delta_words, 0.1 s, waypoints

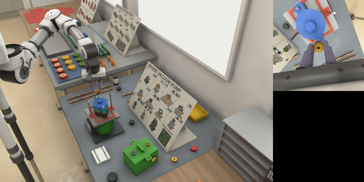R -227 722 974, 0 100 0, -99 0 -16, 24. Base. Camera 953, -2 60 80, 100 3 0

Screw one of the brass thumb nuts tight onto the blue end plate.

R down 5 tipaway 0 close 24 B500500500
